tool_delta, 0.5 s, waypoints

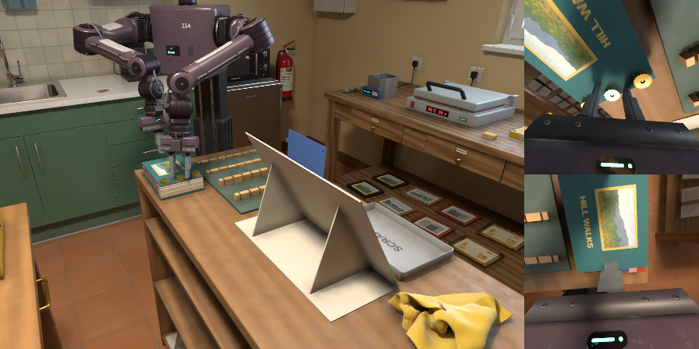R -353 512 1272, 8 99 -15, -87 0 -50, 0. L -259 535 1120, -3 97 -24, 99 0 -13, 36. Base. Camera 603, 0 43 90, 100 0 0

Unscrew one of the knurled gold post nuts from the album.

R500500501500500500501 L498505478503503523497 B500500500
